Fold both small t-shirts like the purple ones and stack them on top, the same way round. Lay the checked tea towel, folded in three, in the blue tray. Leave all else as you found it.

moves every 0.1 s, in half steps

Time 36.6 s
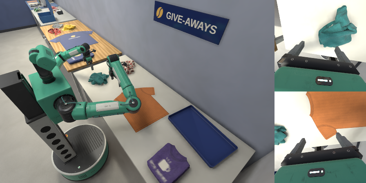C544 R455687474500600500561500421110e491672399 L375704559500600500561500421110e294689581

R499498497 L499498497
B500497500
B500491500
B500482500
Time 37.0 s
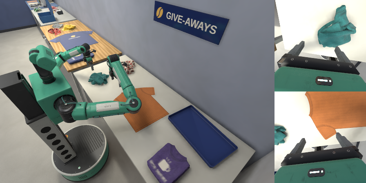C544 R456687473500600499561499421110e492672397 L377705557500600500561500421110e295689580

B500472500
B500463500
B500455501
B500448501
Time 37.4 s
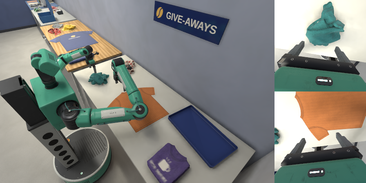C544 R467687459500600500561500421110e502672385 L387704543500600500561500421110e305689568

B500442500
B500438500
B500434501
B500432501
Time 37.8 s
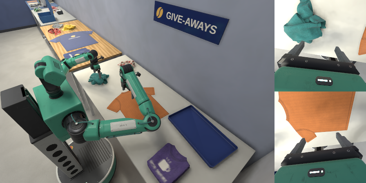C544 R484687437500600500562500421110e518672365 L404704521500600500561500421110e321689547

B500431500
B500430500
B500433501
B500435501
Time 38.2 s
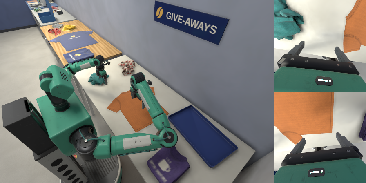C544 R502687414500600500562500421110e537672342 L422704498500600500561500421110e339689523

B500439500
B500445500
B500453500
B500459500
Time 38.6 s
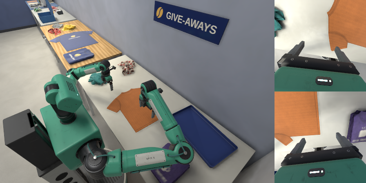C544 R516687396500600500562500421110e551672323 L436704480500600500561500421110e353689504

B500468500
B500477501
B500487500
hold
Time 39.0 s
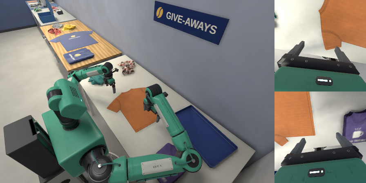C544 R522687389500600500562500421110e558672314 L442704473500600500561500421110e360689496

hold
R493506500500508500460e499494497 L496504495500508500460
R489514498500516500460e501490491 L499508487500516500460e497494501
R488522497500526500460e500484488 L500512481500526500460e490484501
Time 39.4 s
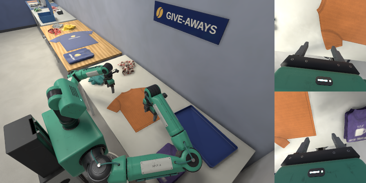C544 R520689390500600500555500416070e558670313 L441706472500600500555500416072e360688496

R485526498500534500460e500478488 L498516477500534500460e490482501
R482528498500536500472e501476487 L496518476500536500470e490484501
R483530501502536501500e500474488 L498518477500536500500e492484502
R485532502502536501500e499476490 L498518477500538500500e494486501
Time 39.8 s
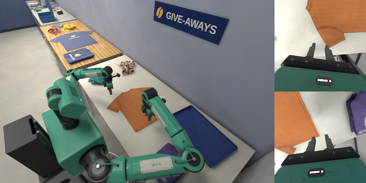C544 R516696390500600500530500405034e558665311 L441710468500600500530500405034e357684496

R486534500500536500500e499492497 L498518477500536500500e497496501
R483534501500536500500 L498518477500536500500
R480534501500536500500 L501520477500536500500
R480532501501536498500 L501520477500536500500
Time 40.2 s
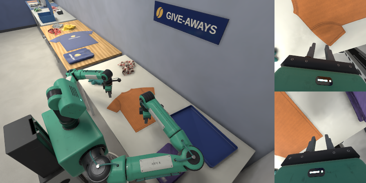C544 R513704391500600499503499400034e558665312 L441715463500600500503500400034e357684496

R481532500501538498500 L499518476500538500500
R479534499502536501500 L498516477501536498500
R479534499502536501500 L498518477501536498500
R481532500500536500500 L498520477500536500500
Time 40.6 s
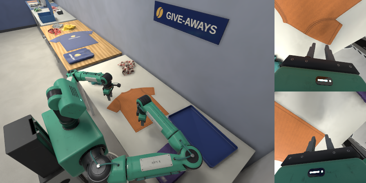C544 R509711391500600500475500403034e558668313 L440719458500600501475501403034e358686496

R483532504500536500500 L500518478500536500500
R486532503500536500500 L500520478500536500500
R485532502500536500500 L498522477500536500500
R485532502500536500500 L498520477500536500500
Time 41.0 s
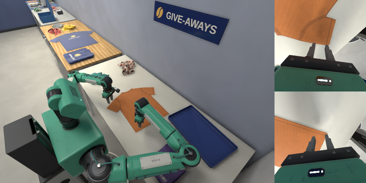C544 R505719392500600499450499413034e558671316 L440724454500600500450500414034e359689496

R483532501500536500500e499512509 L500518478500536500500
R484532499503536499500 L500518478500536500500
R484532499503536499500 L499518476500538500500
R483532501500538500500 L497518475500538500500
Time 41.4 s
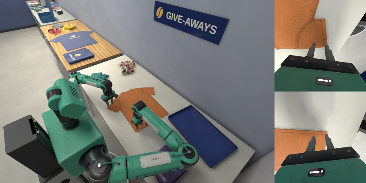C544 R502726393500600500428500431034e557675318 L440729449500600500427500431034e361692495

R485532502500536500500 L496518476500534500500
R487526501500528500500 L496514483500528500500
R490518501500520500500 L499510487500520500500
R496508500500510500500 L498504492500510500500
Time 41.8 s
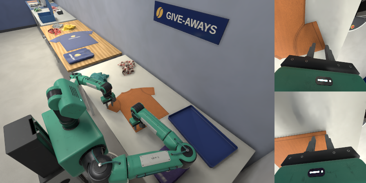C544 R499732394500600499416500446034e557678321 L439732446500600500416500446034e363694495

hold
L499498497
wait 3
R500498496
L500496496
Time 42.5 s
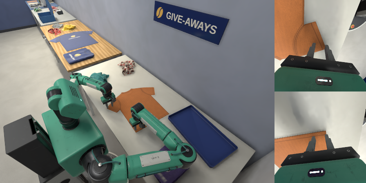C544 R500732393500600499416500446034e557678321 L439732446500600500416500446034e363694495

hold
R499498497
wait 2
R500504500 L500502500
R501510503 L501508503
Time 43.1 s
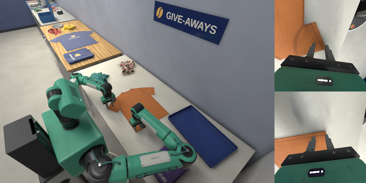C544 R500732393500600499416500446034e557679321 L440732446500600500416500446034e363694495

R500518504502502501500 L501514503500502500500
R500522504 L501516503
R499520502 L500516500
R498514499 L498514499
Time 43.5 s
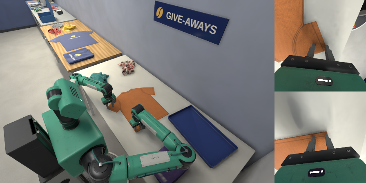C544 R500736394500600500415499447034e556681321 L440735447500600500415500447034e362695495

R498510499 L498510499
R501508498 L500508500
R499506497 L501506498
R498508499 L501504498
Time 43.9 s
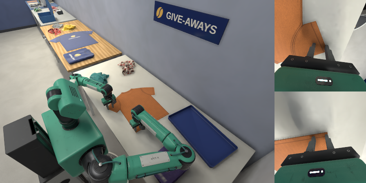C544 R500738394500600500415500447034e556682321 L440737447500600500415500447034e361696495

hold
hold
R499506497500500500493 L501504498500500500493
R501506498
R502506501499500502493 L504504500500500500493
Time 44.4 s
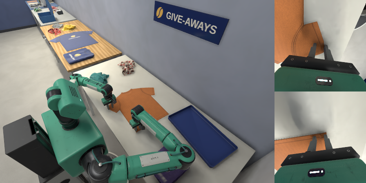C544 R500738395500600500415501447027e556682321 L440737447500600500415500447027e362696495

R502506501 L506502502500500500493
R502506501500500500493 L506502502500500500493
R503506502 L506502502500500500493
R503506499500500500495 L506502502500500500494
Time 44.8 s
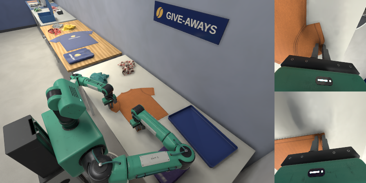C544 R500738395500600500415500447013e556682321 L441737448500600500415500447013e363696495

R504506500 L503504502501500498495
R504506500499500502497 L503502502501500498497
R504506500 L503502502500498500497
R504506500 L503504502
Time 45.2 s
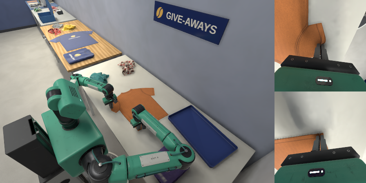C544 R501738396500600500415500447004e556682321 L442737448500600500415500447003e363696495

R506506502 L503504502500500500500
R506506502500500500497 L504502500
L504502500500500500497
hold
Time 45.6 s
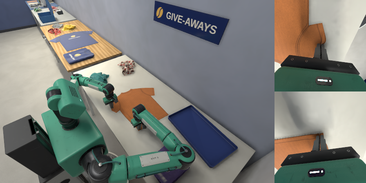C544 R502738396500600500415500447003e556682321 L443737449500600500415500447002e363696495

R501506498500500500504
L500502500500500500504
hold
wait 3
R501502498 L501490498
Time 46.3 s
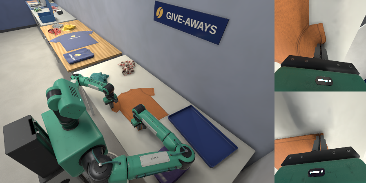C544 R502738396500600500415500447004e556682321 L443737449500600500415500447003e363696495

R501498498 L503476502
R501492498500502500500 L507458507500502500500e510480506
R503486499 L511448509e516476508
R504484500500502500500 L517446511500502500500
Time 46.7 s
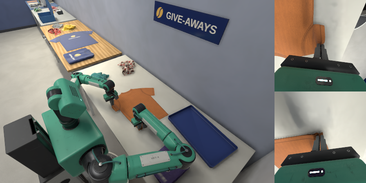C544 R502736397500600500415500447004e556681321 L445728451500600499415500448003e365693496

R504486500499502502500 L519452512499502502500
R505486503498502506500 L524456515497500505500e535472508
R505486503497500508500 L529458518497500508500e535464513
R506486502496500507500 L532458520497500508500e538456510
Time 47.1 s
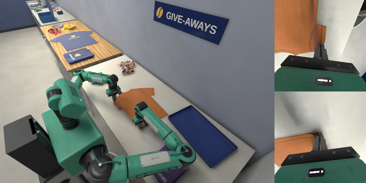C544 R504733398496600498415495448004e557680321 L451719455496600497414495449003e372687498

R508486503496500507500 L532462520496500507500e532454509
R510488504495500508500 L535468523495500508500e539456506
R510492504494500510500 L540474523495500508500e543462504
R511494505494500510500 L544480524495500508500e547460501
